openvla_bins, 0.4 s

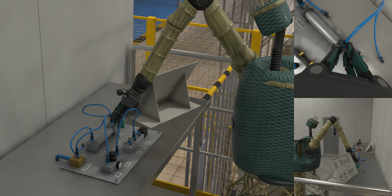R -152 96 2145, -59 77 24, -13 -39 91, 13. Base. Camera 1036, 3 -92 -40

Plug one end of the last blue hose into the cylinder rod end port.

128 135 131 129 130 126 0 128 128 128
